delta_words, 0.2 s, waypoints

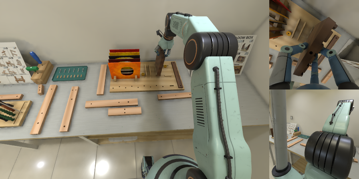R 195 546 652, -1 98 19, 100 0 4, 14, tips 0 -26 146, 1 7 145, -8 8 141. Base. Camera 742, 0 84 55, 100 0 0

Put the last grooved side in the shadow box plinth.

R left 1 up 11 near 1 tipaway 0 open 5t500531483i474476472m523484481 B500500500
